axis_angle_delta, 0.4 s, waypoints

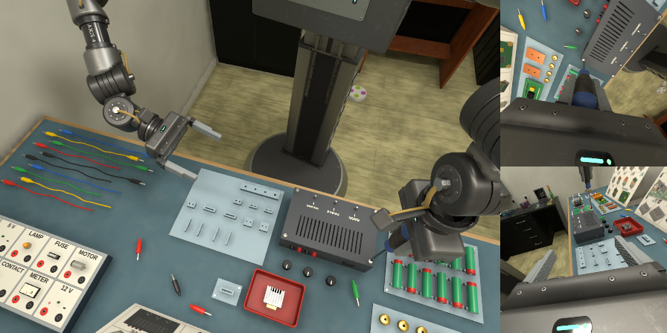R 512 -85 167, -11 96 -25, 99 12 0, 110. L 517 342 223, 0 0 -100, -89 -45 0, 29. Base. Camera 777 200 719, -45 -28 -85, -50 86 -2

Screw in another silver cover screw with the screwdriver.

right position: 0.0 0.0 0.0; rotation: 0.48 -0.27 -0.83 0.5
left position: 0.0 0.0 0.0; rotation: 0.00 -0.01 1.00 48.8; gripper: 0.0
base: 0.0 0.0 0.0
